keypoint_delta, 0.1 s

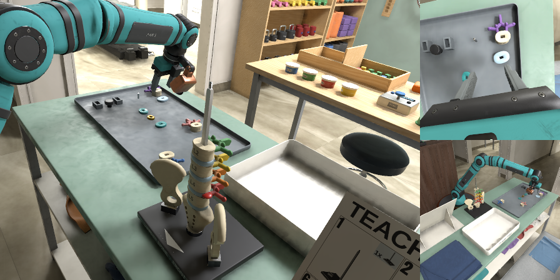R -130 425 1048, -29 93 25, 68 1 74, 62. Camera 1268, 5 52 85, 99 -10 0

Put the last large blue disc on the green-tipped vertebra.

R501528543501499492490498501
